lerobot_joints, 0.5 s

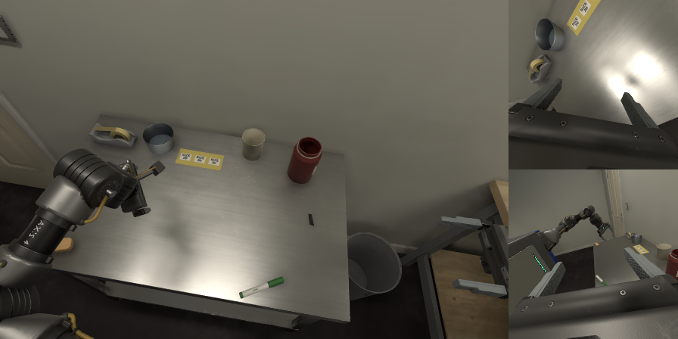R joints 54 46 -16 136 -50 22 -78, 386 -107 386, 0 100 -7, 100 0 -4, 110. L joints 117 79 -105 104 -79 -11 -127, 503 586 183, 44 14 -89, -76 -47 -45, 110. Torso joints 730. Camera 159 269 876, 56 2 -83, 15 -99 8
{"right_j1.pos": 53.7, "right_j2.pos": 46.1, "right_j3.pos": -16.2, "right_j4.pos": 135.8, "right_j5.pos": -49.9, "right_j6.pos": 22.0, "right_j7.pos": -77.6, "right_grip.pos": 100, "left_j1.pos": 117.1, "left_j2.pos": 79.5, "left_j3.pos": -104.7, "left_j4.pos": 104.2, "left_j5.pos": -79.4, "left_j6.pos": -10.6, "left_j7.pos": -127.0, "left_grip.pos": 100, "t1.pos": 730.1}

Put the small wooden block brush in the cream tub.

{"right_j1.pos": 53.6, "right_j2.pos": 46.2, "right_j3.pos": -16.1, "right_j4.pos": 135.8, "right_j5.pos": -49.9, "right_j6.pos": 22.1, "right_j7.pos": -77.7, "right_grip.pos": 100, "left_j1.pos": 125.4, "left_j2.pos": 81.7, "left_j3.pos": -118.5, "left_j4.pos": 92.4, "left_j5.pos": -84.2, "left_j6.pos": -10.4, "left_j7.pos": -145.7, "left_grip.pos": 70, "t1.pos": 730.4}
